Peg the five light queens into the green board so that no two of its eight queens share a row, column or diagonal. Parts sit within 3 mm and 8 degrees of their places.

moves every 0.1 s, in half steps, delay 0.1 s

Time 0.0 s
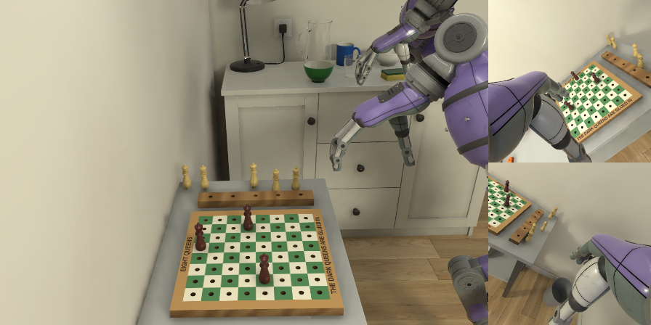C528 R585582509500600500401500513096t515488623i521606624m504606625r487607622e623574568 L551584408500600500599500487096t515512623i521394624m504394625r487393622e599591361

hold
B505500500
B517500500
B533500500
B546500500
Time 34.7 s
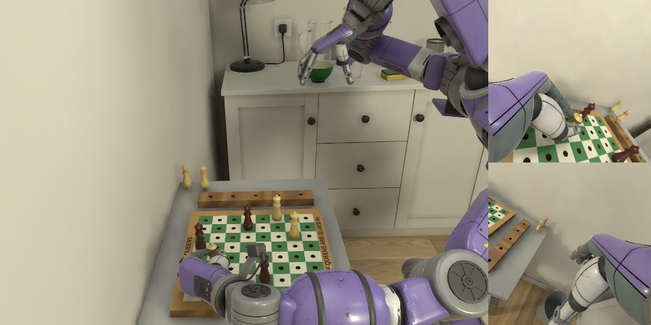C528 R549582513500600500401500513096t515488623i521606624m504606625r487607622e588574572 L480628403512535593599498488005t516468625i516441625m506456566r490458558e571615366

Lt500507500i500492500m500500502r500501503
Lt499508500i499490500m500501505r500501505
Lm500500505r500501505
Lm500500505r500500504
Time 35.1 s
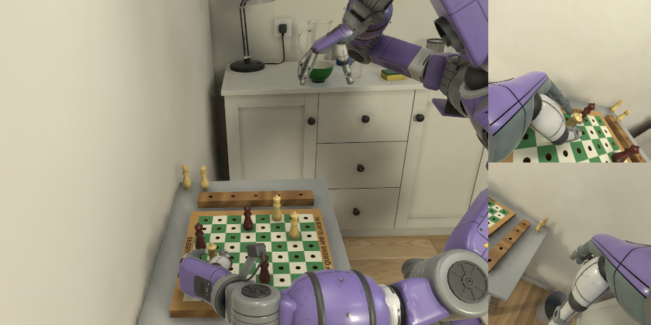C528 R549582513500600500401500513096t515488623i521606624m504606625r487607622e588574572 L480628404512535593599498488016t515475625i515432626m506457570r490459562e571615366

Lm500500502r500500503
Lm500500502
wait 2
L500494498
L500482498
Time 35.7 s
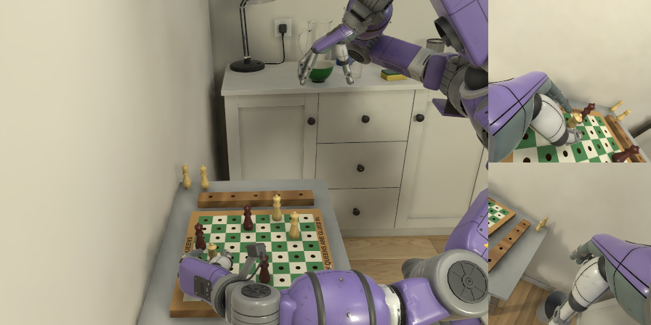C528 R549582513500600500401500513096t515488623i521606624m504606625r487607622e588574572 L480628404512535593599498488019t515477625i515430626m507457574r490460566e571615366

L500464502
L501444506
L498438514
L496444527
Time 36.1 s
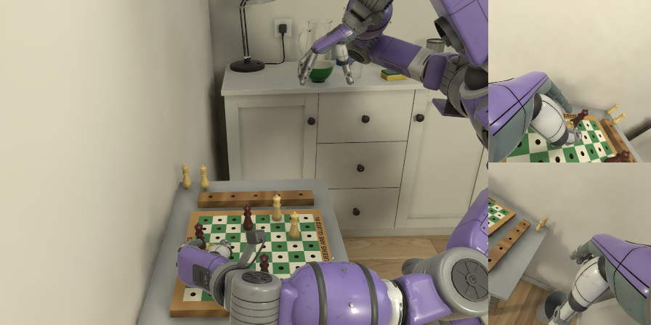C528 R549582513500600500401500513096t515488623i521606624m504606625r487607622e588574572 L480619404512535593599498488019t515477625i515430626m507457574r490460566e571612364

L497458533
L498476529
L499486518
hold
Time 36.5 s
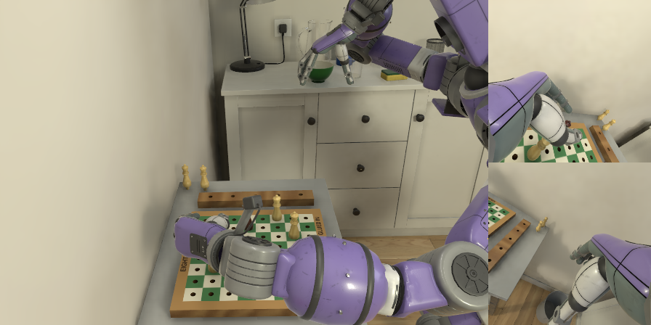C528 R549582513500600500401500513096t515488623i521606624m504606625r487607622e588574572 L479611410512535593599498487019t515477625i515430626m507457574r490460566e570610364

hold
hold
Li500499500m500500501
Lt500508501i501490502m499499511
Lt500521501i502478501m498486535
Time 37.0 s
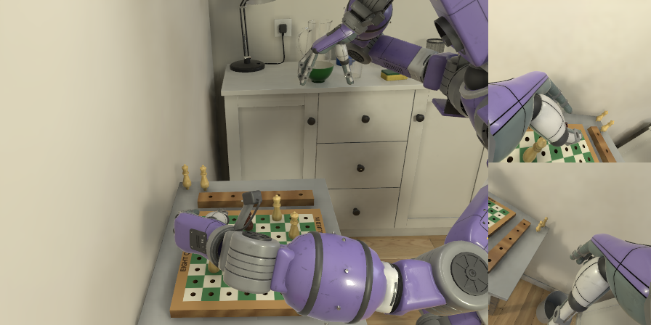C528 R549582513500600500401500513096t515488623i521606624m504606625r487607622e588574572 L479611411512535593599498487019t515477625i515429626m507457575r490460566e570610364

Lt500530499i505472499m498458547
Lt501527497i507477497m500446537
Li506486497m502454515
Lm502474501
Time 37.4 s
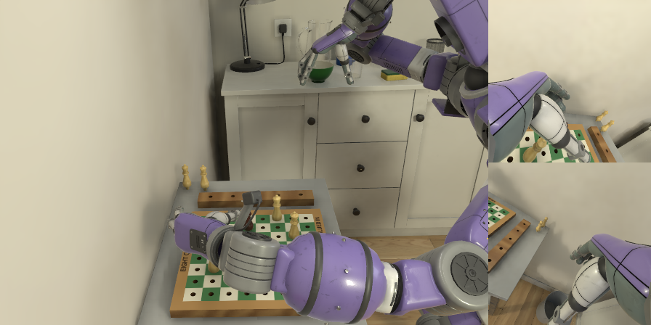C528 R549582513500600500401500513096t515488623i521606624m504606625r487607622e588574572 L479611411512535593599498487095t515510624i522396625m505404626r490460566e570610364

Lm501489499
hold
L497500510496504503500t500495501i500509501m500507500
L496500529489510510500t500489501i500515501m500512500e485488510
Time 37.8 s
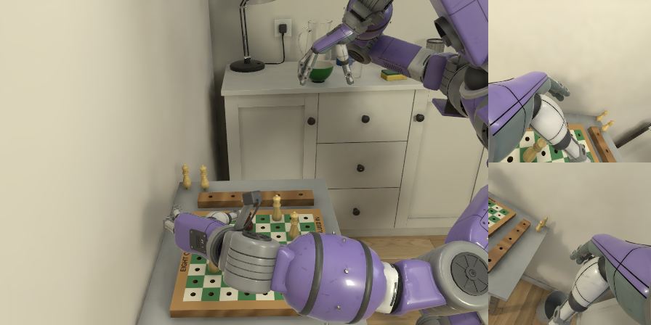C528 R549582513500600500401500513096t515488623i521606624m504606625r487607622e588574572 L479611411513536593599498487096t515512623i523394624m506394625r490460566e570610364

L494500545484514514500t500486501i500514501m500512500
L494498555480516519500t499487500i501512500m500512500
L493498564477520521500t499488500i500512500m500512500
L491498566477520521500t500487500i500511500m500512500
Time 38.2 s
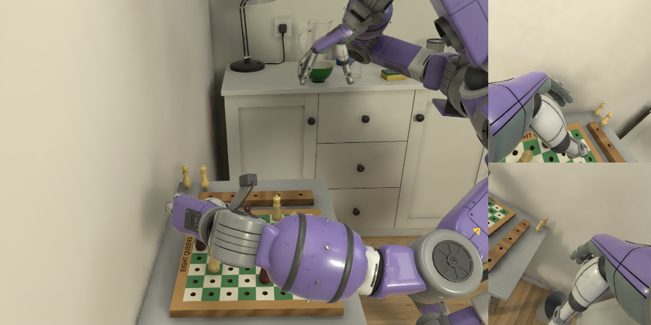C528 R549582513500600500401500513096t515488623i521606624m504606625r487607622e588574572 L477611423518552584596509473065t515494624i524416625m506412625r490460566e563607370

L491500566476520519500t500487500i500512500m500512500
L493500566477520521500t500489500i500511500m500512500
L493500564477520521500t500491500i500505500m500507500
L493498566477520521500t500498500i500503500m500505500
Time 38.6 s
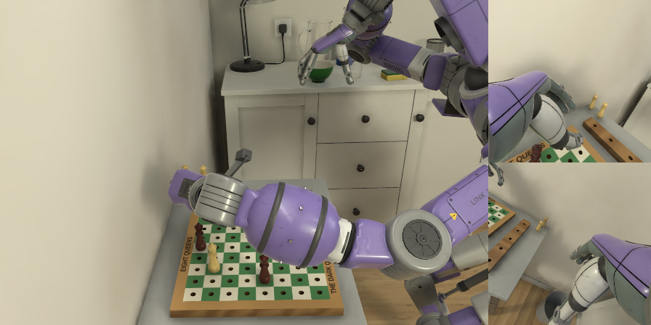C528 R549582513500600500401500513096t515488623i521606624m504606625r487607622e588574572 L476612435521567572590516459039t515481624i524428626m506426625r490460566e558605377

L493498566477518521500t500497500m500503500
L495500565477518521500i500503500
L495500565477520521500t501493499i500504499m500503499r500500498
L495500565476520519500t500499500i500501500m500501500r500501500
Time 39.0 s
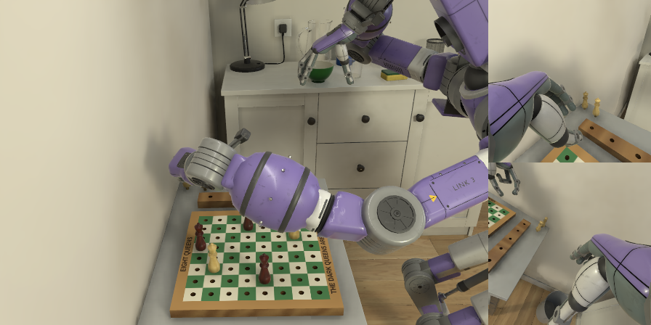C528 R549582513500600500401500513096t515488623i521606624m504606625r487607622e588574572 L474612449519581555579521442032t515477624i524431626m506430625r490460566e552601387

L495500565476520519500i500499500r500500501
L495500565479520521500
L495502565479520521500e485470553
L495502567477520521500e488466556
